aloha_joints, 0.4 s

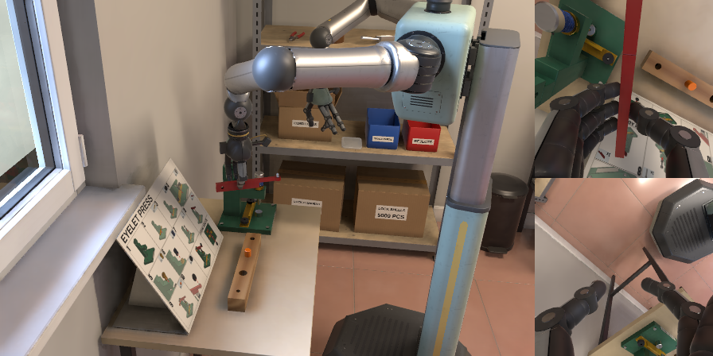R joints 98 51 -116 120 -71 -5 3, 431 -249 203, 0 0 -100, -90 44 0, 39, tips 0 -29 145, 23 102 129, 0 27 147, -23 102 129. L joints 99 47 -117 104 -65 2 94, 515 259 203, 2 -6 -100, -61 79 -6, 6, tips 0 13 144, 23 -11 146, 0 -11 147, -23 -11 146. Torso joints 825. Base. Camera -59 1522 944, 32 -83 -47, -93 -37 1
[1.727, 0.825, -2.039, 1.815, -1.142, 0.028, 1.633, 0.05, 0.000, 0.013, 0.144, 0.023, -0.011, 0.146, 0.000, -0.011, 0.147, -0.023, -0.011, 0.146, 1.714, 0.885, -2.020, 2.098, -1.234, -0.088, 0.059, 0.31, 0.000, -0.029, 0.145, 0.023, 0.102, 0.129, 0.000, 0.027, 0.147, -0.023, 0.102, 0.129, 0.825, 0.000, 0.000, 0.000]

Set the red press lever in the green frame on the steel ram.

[1.780, 0.609, -1.985, 1.758, -1.182, 0.140, 1.486, 0.00, 0.000, -0.010, 0.132, 0.023, 0.003, 0.140, 0.000, 0.004, 0.140, -0.023, 0.001, 0.141, 1.716, 0.887, -2.019, 2.101, -1.235, -0.087, 0.060, 0.31, 0.000, -0.029, 0.145, 0.023, 0.102, 0.129, 0.000, 0.028, 0.146, -0.023, 0.103, 0.129, 0.824, 0.000, 0.000, 0.000]
